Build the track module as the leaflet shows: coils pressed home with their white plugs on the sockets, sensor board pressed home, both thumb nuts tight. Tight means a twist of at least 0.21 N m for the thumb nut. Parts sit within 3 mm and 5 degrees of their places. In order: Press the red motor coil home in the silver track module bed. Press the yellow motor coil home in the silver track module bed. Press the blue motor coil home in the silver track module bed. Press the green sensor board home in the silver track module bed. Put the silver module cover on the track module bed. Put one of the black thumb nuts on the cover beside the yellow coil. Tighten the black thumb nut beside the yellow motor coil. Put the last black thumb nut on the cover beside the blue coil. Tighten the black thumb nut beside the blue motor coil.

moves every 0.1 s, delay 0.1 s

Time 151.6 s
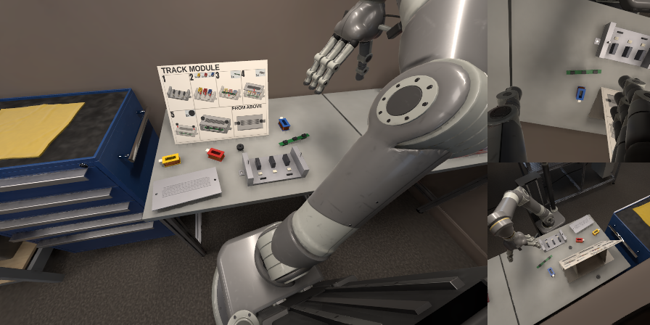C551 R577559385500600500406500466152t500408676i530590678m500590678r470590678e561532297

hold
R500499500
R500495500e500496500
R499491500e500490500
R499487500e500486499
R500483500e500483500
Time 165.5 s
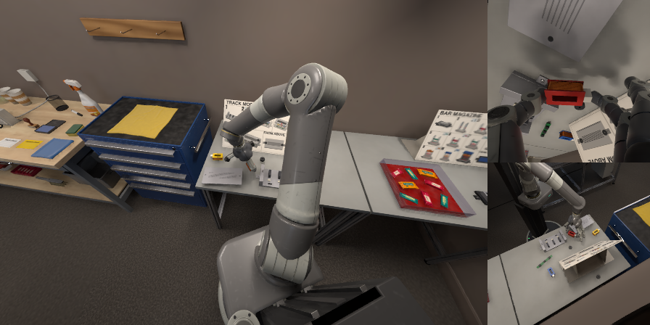C551 R511679397532594511467500594068t500453676i530598675m500545678r470598675e540547337

R512488498499537500500
R512489498499537500500e504505506
R514490498500536500500e507505505
R515491498500536500500e507504503
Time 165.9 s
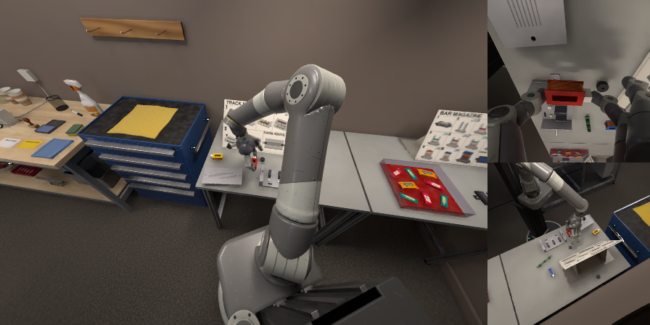C551 R516674395533594492524500597068t500453676i530595677m500545678r470594677e540548338

R516491497500536500500e508504502
R517492497499537500500
R518494497499537500500
R517495496500536500500
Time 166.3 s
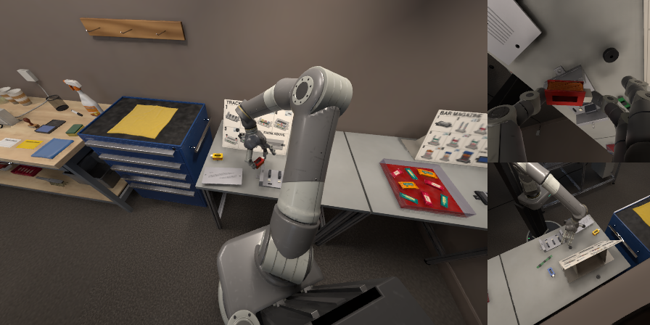C551 R523670393523594475573501569068t500453676i530594677m500545678r470594677e544549338

R516496495500536500500
R517496495500537500500e516499494
R518498495500537500500e518499493
R518499494500536500500e516497491
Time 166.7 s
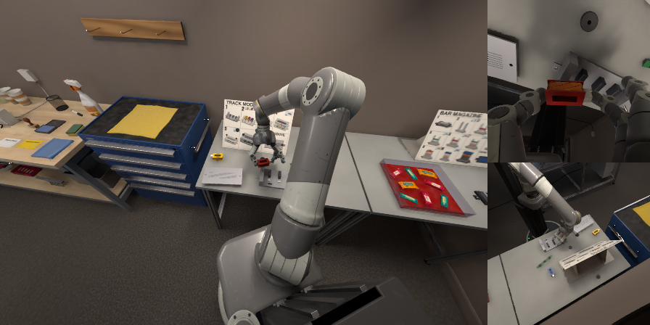C551 R531669391506594467598500518068t500453676i530594677m500545678r470594677e549548336

R517501494500536500500e515496489
R517502494500537500500
R518503493500537501500
R518503493500536501500
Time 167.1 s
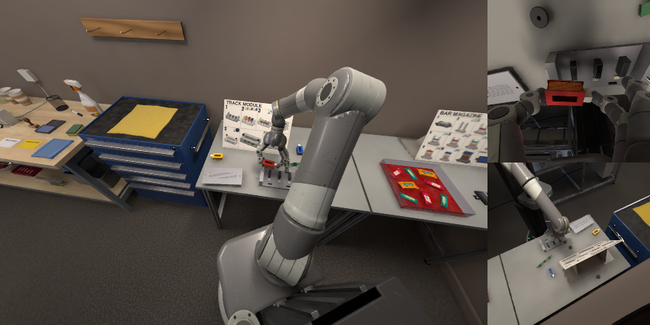C551 R538670388487594468592500462068t500453676i530594677m500545678r470594677e556547332

R517503493500536500500
R517503493500537500500e509491481
R517503492500537500500e508490480
R517504491500536500500e504490480
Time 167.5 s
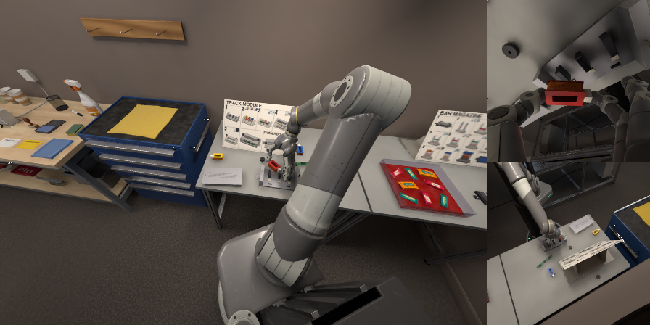C551 R545671385472594480557500418068t500453676i530594677m500545678r470594677e560543324

R515505493501535500500e501490482
R514505494501534500500e499491484
R512505495500528500500e499493488
R509507496500522500500e500496492
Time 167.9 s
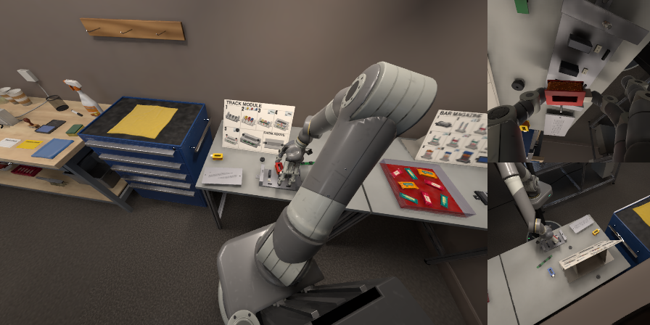C551 R551674383466594498507500400068t500453676i530594677m500545678r470594677e561539317

R505510498500516500500
R503512498500511499500
R501509499500506499500
hold
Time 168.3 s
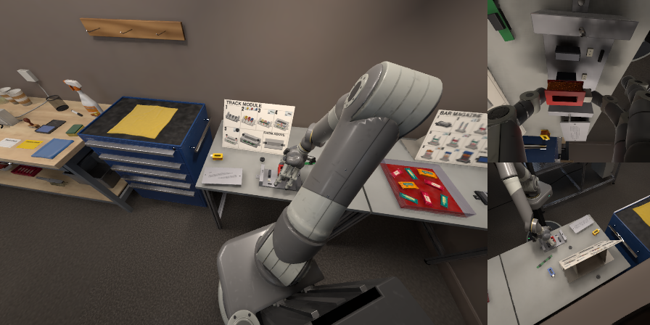C551 R553678382466594505484500401068t500453676i530594677m500545678r470594677e561539315

hold
hold
R499503501499499500500
R498508502499498499500
R498509501499499499500
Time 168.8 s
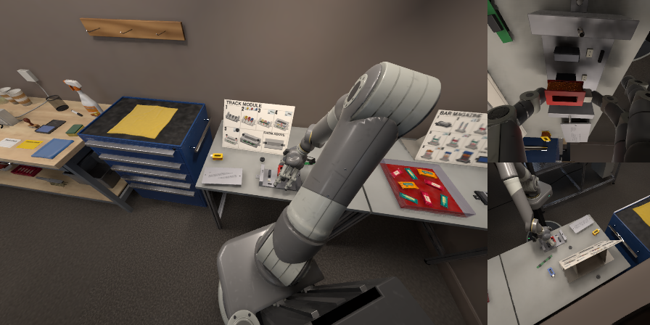C551 R553679382467594505484500401068t500453676i530594677m500545678r470594677e561539316

R499508499
R500509499
R500512499
R500513500
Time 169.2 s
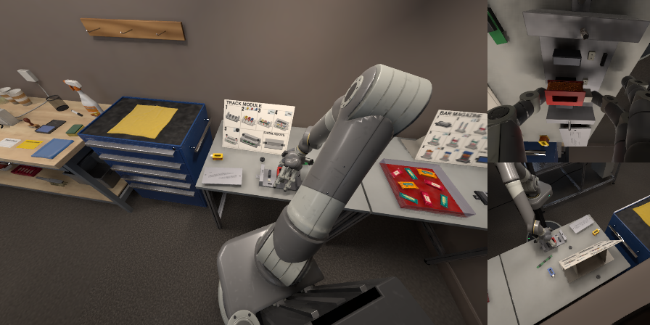C551 R553683382467594504485499401068t500453676i530594677m500545678r470594677e562541319

R500511499
R500509499
R499508500
R500506500
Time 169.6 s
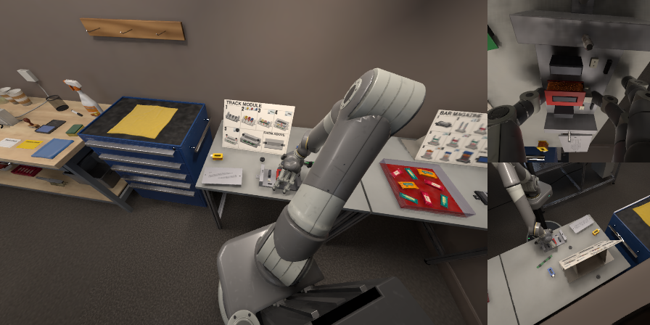C551 R553688382467594504485499401068t500453676i530594677m500545678r470594677e564544322

hold
R500504500
R500502500
hold
R500502500
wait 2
Rt500512498m500481497
Rt500499500m500499500
Rt500499500m500501500
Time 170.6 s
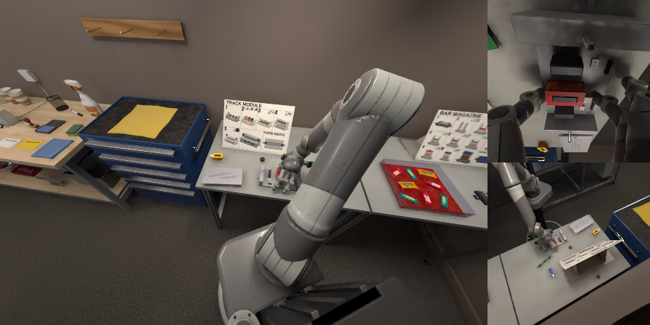C551 R553688382467594504485499401069t500453676i530594677m500545678r470594677e564544322

Rt500498500m500502500
hold
hold
Rt500499501
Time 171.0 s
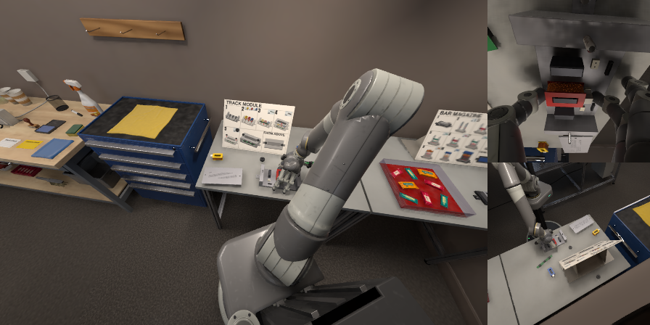C551 R553689382467594504485499401074t500451676i530594677m500548678r470594677e564544322

hold
R500498500
R500495499t500501500
R499489499t500504499e499495493
R497481500t500484500i500528482m500507500r500528482
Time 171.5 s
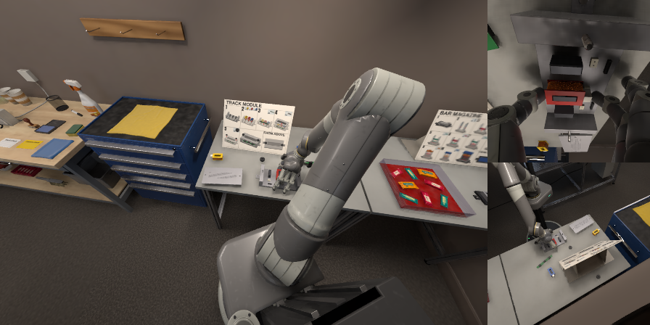C551 R553687382467594504485499401075t500450676i530594677m500548678r470594677e564543322

R489479502500499500500t500485500m500493499
R474483506500498500500t500491501i500514491m500494500r500514491
R459487511500491498500t500504500i500495504m500485499r500495504
R448489515500479494500t500499499i500506495m500511501r500506495
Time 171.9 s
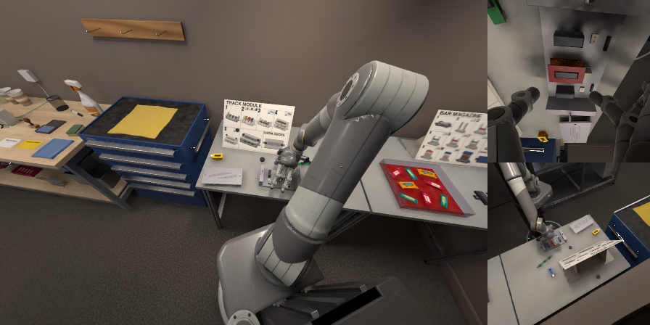C551 R545679384468595503488499401083t500438677i530617663m500544677r470617663e559539318

R444489518500471492500t500501499e471501516
R443489520501469491500t500503499m500512500e472504517
R444491521503469491500t500502500m500506500
R443494521504469492500t500501500
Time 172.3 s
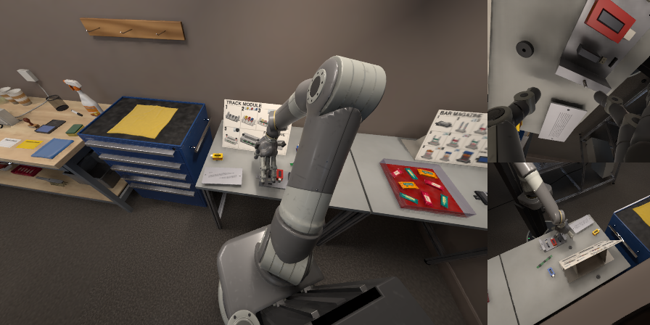C551 R520674392481598493531499405090t500441676i530623658m500554678r470623658e546539324

R442497523505469493500m500502500
R443499524505469493500
R444501524506469494500
R445503524508469495500e474515519
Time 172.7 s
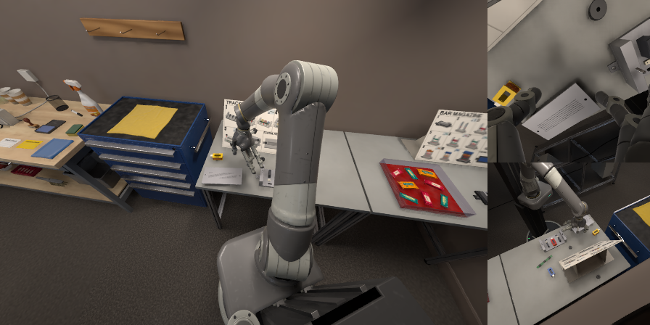C551 R496673402496600494572499431092t500441676i530624657m500556678r470624657e532543334

R447506524509469496500
R449509525509469497500
R451511524509471498500
R456513522508473499500
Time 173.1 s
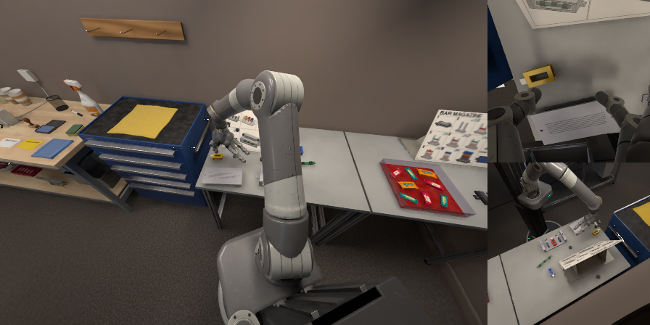C551 R472676413502600505596499472092t500441676i530624657m500557678r470624657e520551342

R467514517507479500500
R481516511505488501500
R493513505503495501500
R499506502
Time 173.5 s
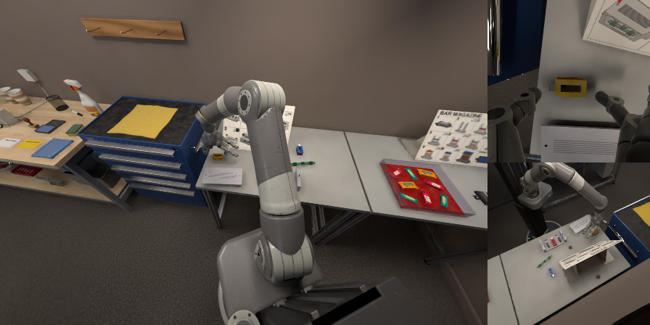C551 R460683420500599513600500499092t500441676i530624657m500557678r470624657e513559348

hold
hold
hold
hold
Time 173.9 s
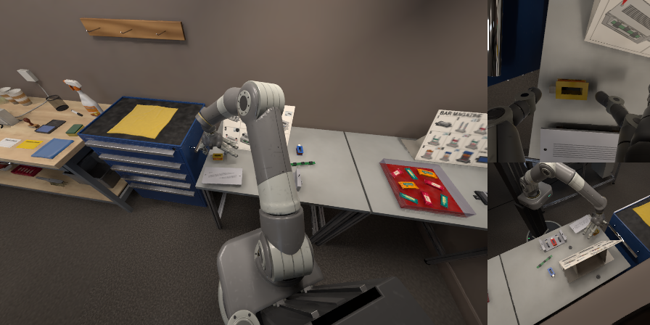C551 R460684420500599514600500499092t500441676i530624657m500557678r470624657e512559348

hold
R501499500
hold
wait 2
R500507500e502505505
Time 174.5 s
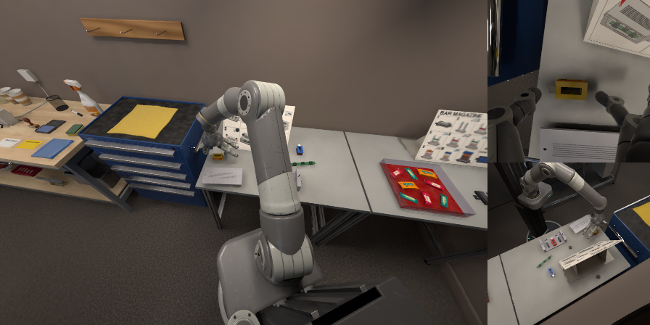C551 R460683420500599514600500499092t500441676i530624657m500557678r470624657e512559348

R501513501
R501515501
R500512500
R500509500
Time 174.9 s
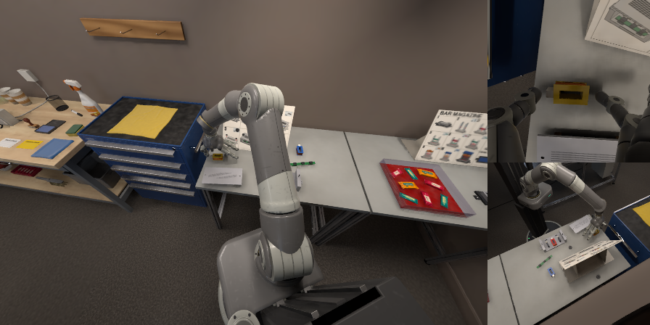C551 R460689420500599514600500499092t500441676i530624657m500557678r470624657e513562350

R500506500
hold
hold
hold
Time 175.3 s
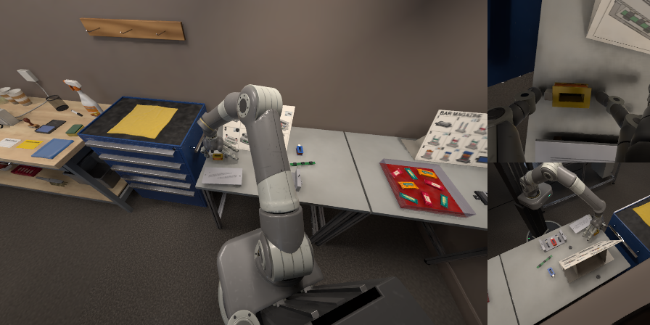C551 R460691421500599514600500499092t500441676i530624657m500557678r470624657e512563351

hold
Rt500504500m500496500
Rt500512500m500488500
Rt500511500m500488500
Rt500511500m500488500
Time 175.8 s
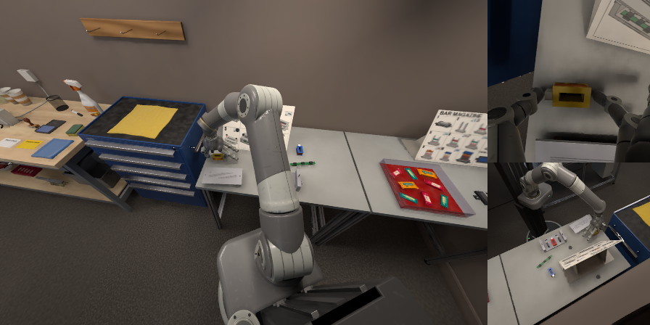C551 R460691421500599514600500499078t500448676i530624657m500549678r470624657e512563351

Rt500501500m500498500
Rt500508499i500496504m500486498r500496504
Rt500517497i500493506m500473494r500493506
Rt500521496i500493506m500467492r500493506
Ri500492506r500492506
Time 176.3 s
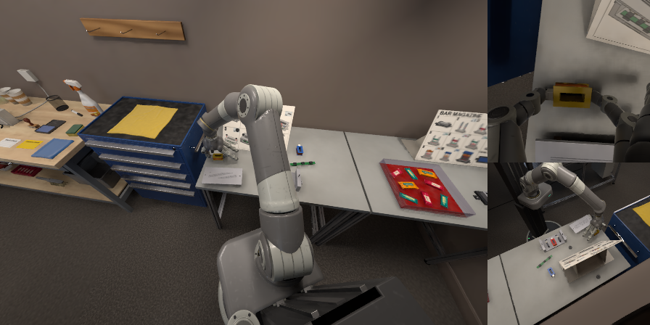C551 R460691421500599514600500499069t500451676i530621660m500544678r470621660e512563351

Rt500525495i500492506m500464490r500492506
R501498500i500492506r500492506
R505492498i500492505r500492505
R513486496i500492505r500492505
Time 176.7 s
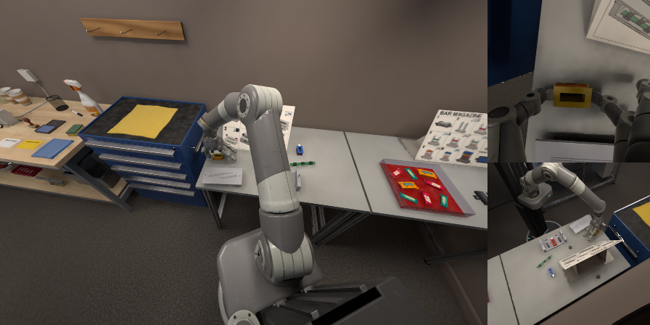C551 R460691421500599514600500499068t500452676i530611667m500544678r470611668e512563351

R527483489500499500500i500493504r500493504
R541483483499496500500i500493504r500493504
R549483480499484500500
R551483479500473500500i500495502r500495502e548478479
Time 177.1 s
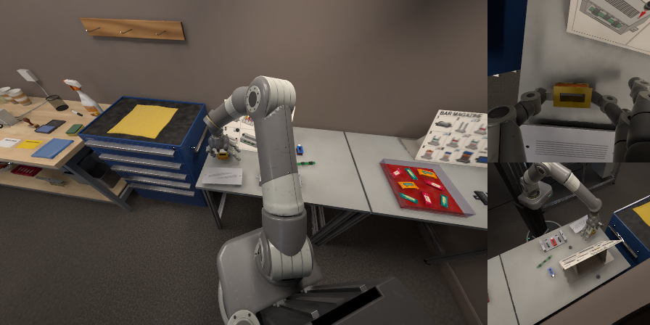C551 R471684416499599514600500502068t500452676i530602673m500544678r470602673e520554345

R550484479500468500500
R548485480499468500500i500497501r500497501
R545486481499469500500i500497501r500497501
R545487482499469499500
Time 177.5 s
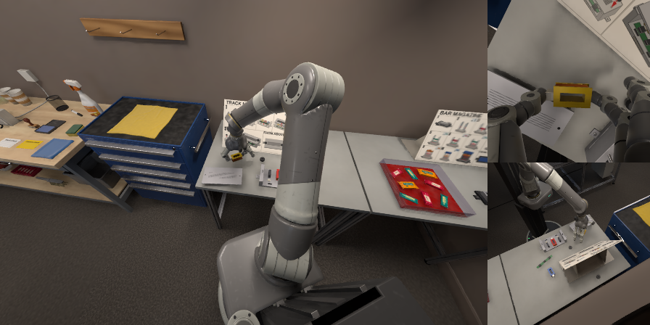C551 R493677407493599514589500546068t500452676i530597675m500544678r470597675e540545335

R545486482499469499500e540495477
R545487480498469500500
R546488480498469500500
R547490479499468500500
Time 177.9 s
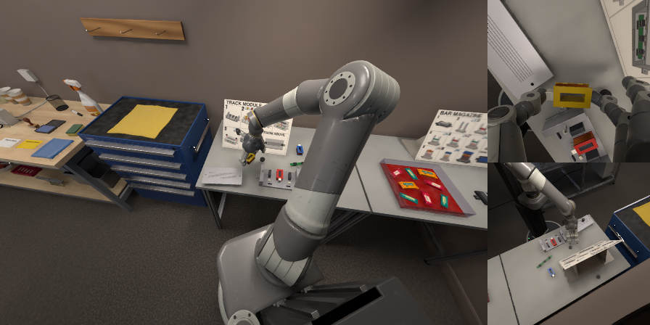C551 R512671398489599509558499581068t500452676i530595676m500544678r470595676e557542323

R548493477499468500500e536502474
R545503478499478500500
R539514480499490500500
R524521487499497500500
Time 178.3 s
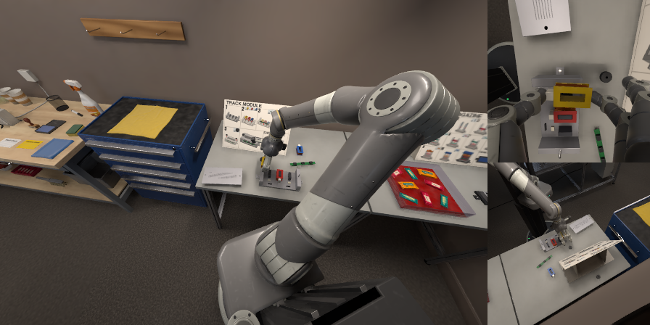C551 R532669388486599503518499598068t500453676i530595676m500544678r470595676e571542312

R510524494
R502517499
R499506500
R500500500
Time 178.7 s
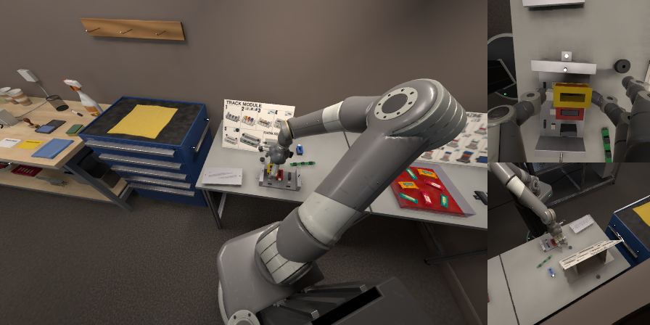C551 R539678384486599502515500599068t500453676i530595676m500544678r470595676e576545313

hold
hold
R499502500
R499505499500500501500
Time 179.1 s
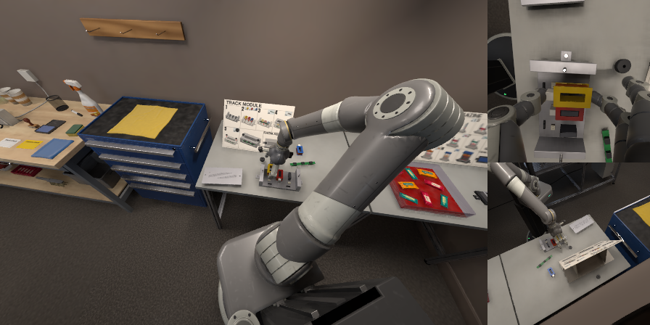C551 R539678385486599502516500599068t500453676i530595676m500544678r470595676e575545313

R499507499
R500507500
R500509500
R500512499
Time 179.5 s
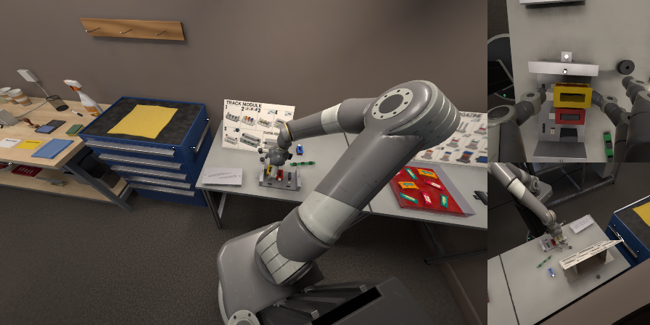C551 R539681385485599502516500599068t500453676i530595676m500544678r470595676e576546315

R500513499
R501512500e505507506
R500511500
R500509500
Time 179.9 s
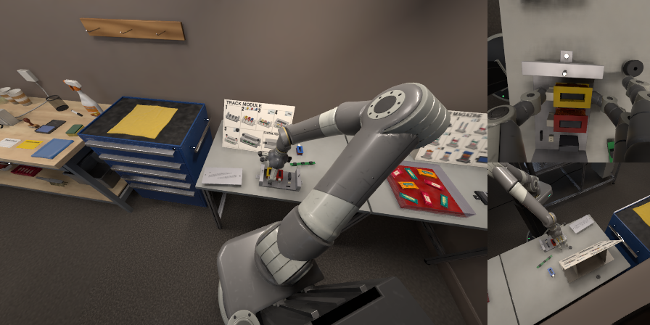C551 R539687385485599502515500599068t500453676i530595676m500544678r470595676e578549318

R500506500
R500506500
R500505500501500500500
R500503500
